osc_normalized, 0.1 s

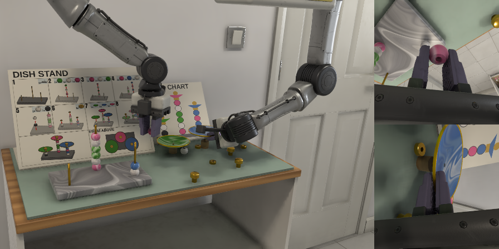R 150 71 890, 90 1 -44, 44 0 90, 4. L 50 344 969, 0 0 -100, -77 -64 1, 22. Base. Camera -898 745 1304, 84 -46 -29, -46 -88 5

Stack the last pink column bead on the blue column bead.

[-0.004, -0.001, -0.002, 0.000, 0.000, 0.000, 1.00, -0.046, 0.110, 0.015, -0.001, -0.008, -0.061, 0.98, 0.000, 0.000, 0.000]
